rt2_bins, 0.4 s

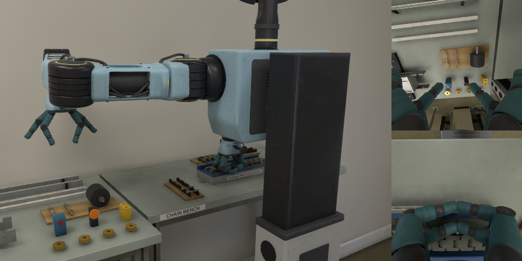R 311 -84 28, 0 0 -100, 0 100 0, 0, tips 19 -5 108, 19 5 108, -19 5 109, -19 -5 108. L 370 474 221, 0 0 -100, -11 -99 0, 112, tips 19 92 115, 19 -92 115, -19 -32 131, -19 31 132. Base. Camera -739 708 483, 83 -51 -22, -52 -85 1

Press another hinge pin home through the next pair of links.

0 130 128 128 128 128 128 255 128 128 128 128 128 128 128 128 128 128 128 128 128 128 128 128 128 128 0 128 128 128 128 128 128 128 128 128 128 128 128 128 128 128
